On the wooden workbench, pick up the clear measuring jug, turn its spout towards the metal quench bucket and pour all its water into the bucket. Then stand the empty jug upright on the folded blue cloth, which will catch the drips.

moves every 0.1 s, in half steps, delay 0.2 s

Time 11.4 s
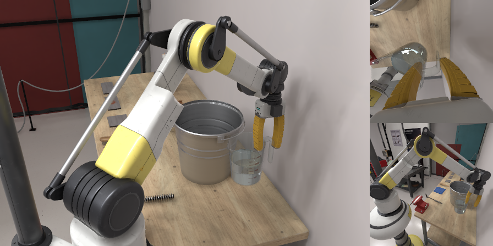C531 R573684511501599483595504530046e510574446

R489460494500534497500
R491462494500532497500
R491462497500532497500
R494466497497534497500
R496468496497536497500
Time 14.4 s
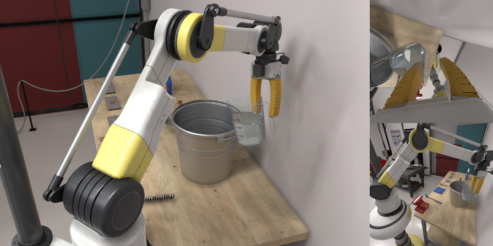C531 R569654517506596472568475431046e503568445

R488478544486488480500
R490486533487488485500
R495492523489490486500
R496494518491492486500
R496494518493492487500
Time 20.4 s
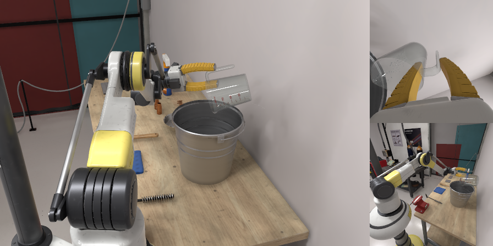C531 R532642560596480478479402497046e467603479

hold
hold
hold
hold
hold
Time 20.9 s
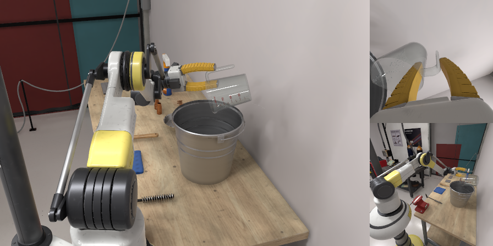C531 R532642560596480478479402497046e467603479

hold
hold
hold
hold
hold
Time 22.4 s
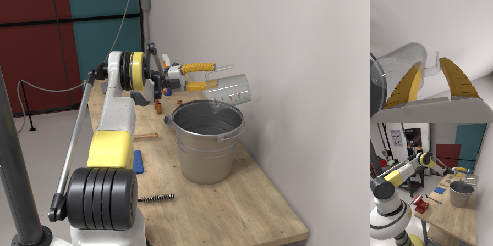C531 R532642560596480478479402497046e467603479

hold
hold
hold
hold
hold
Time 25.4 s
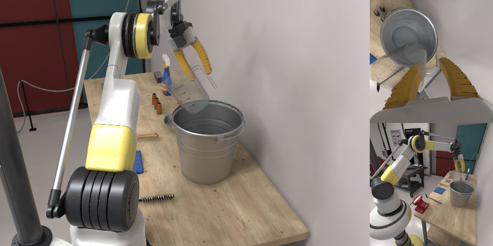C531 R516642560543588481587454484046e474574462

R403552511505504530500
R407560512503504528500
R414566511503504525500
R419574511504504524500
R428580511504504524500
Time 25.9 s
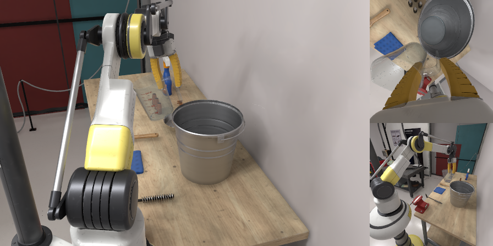C531 R490656562519597483596478480046e470575463

R435586509503504523500
R441592509504506521500
R446596509503506520500
R453598508503504517500
R462600507504506516500
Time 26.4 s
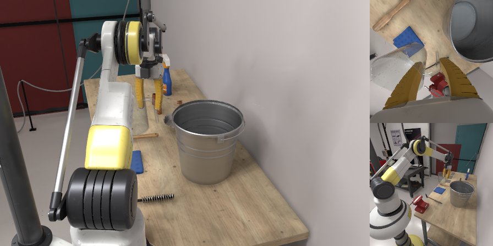C531 R471679564498599487597498475046e468580468

R469600509503506511500
R475602506503506508500
R480598506
R487586504500502503500
R494566503
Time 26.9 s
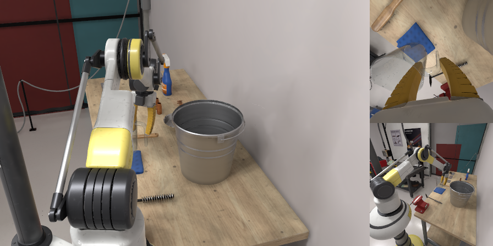C531 R462707566488599489595509471046e467593475

R499550501
R499532501
R499520499
R500508500
hold
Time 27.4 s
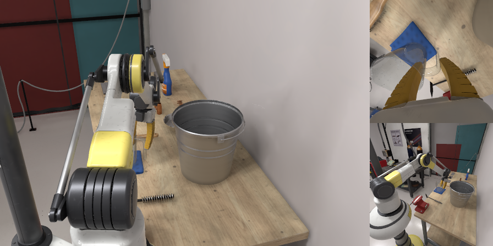C531 R460722567487599489595509470046e466605480

R500500500
hold
hold
hold
hold
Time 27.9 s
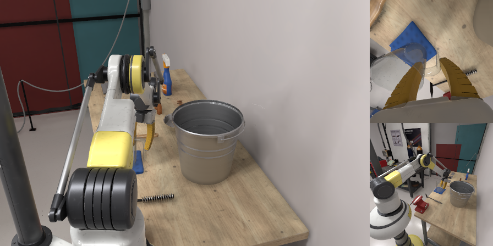C531 R460722567486598489595510470046e467606480

hold
hold
hold
hold
hold
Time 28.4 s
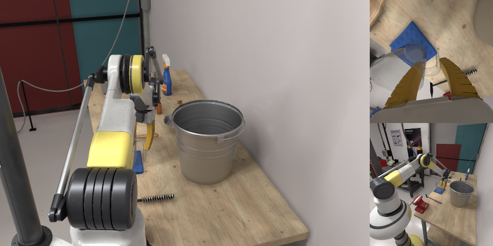C531 R460722567486598489595510470046e467606480

R500502500500500500540
R500502500500500500540
R500500500500500500540
R500500500500500500540
R500500500501500499540
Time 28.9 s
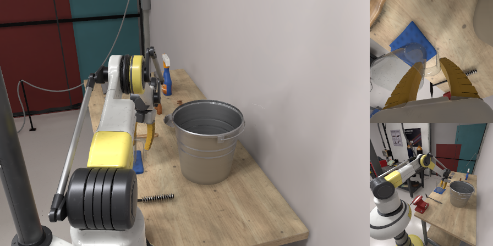C531 R460722567486598489595510470046e467606480

R500500500501500499540
R500500500500500500518
hold
R500496500
R499488501
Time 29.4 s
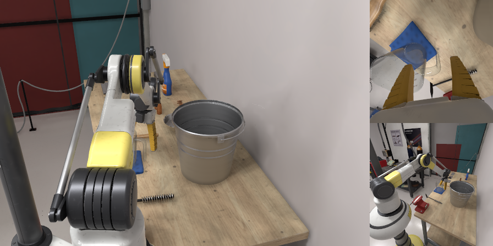C531 R460723567486598489595510470096e467606480

R500474503
R500454503
R500438503
R499426504501500501500
R503418503501500504500
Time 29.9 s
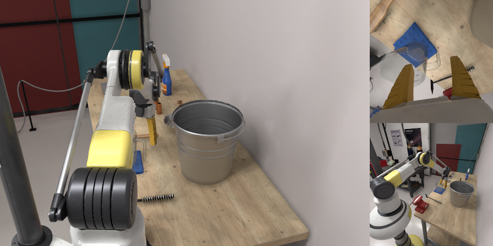C531 R460715567486598489595510470096e467602479

R511412500503500508500
R517412497502500510500
R517426494502500510500
R514448497
R511466497501502504500
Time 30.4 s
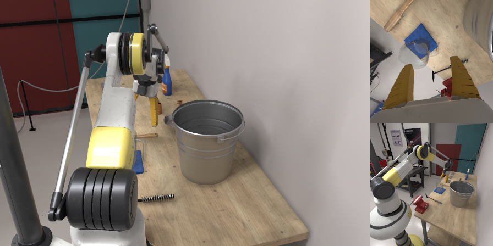C531 R463692567481598490594516470096e469589473

R508482497
R504494499
hold
R499500501
hold
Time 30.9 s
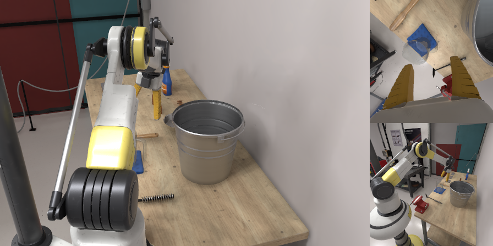C531 R465685567478597492593518470096e471584470

hold
hold
hold
hold
hold
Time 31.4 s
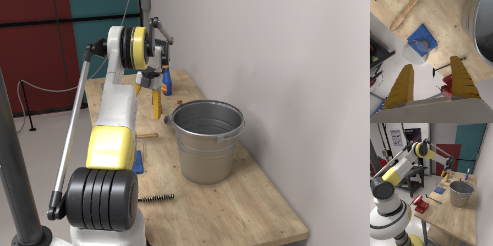C531 R465685567478597491593518470096e471584470

hold
hold
hold
hold
hold
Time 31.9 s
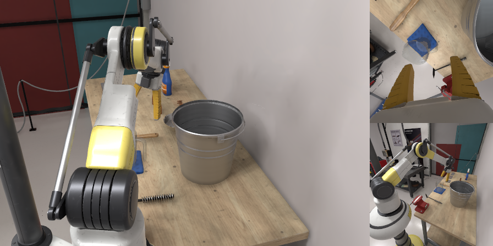C531 R465685567478597491593518470096e471584470

hold
hold
hold
hold
hold
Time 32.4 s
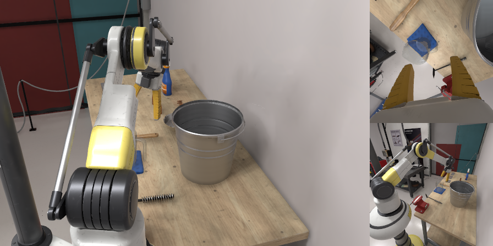C531 R465685567478597491593518470096e471584470

done
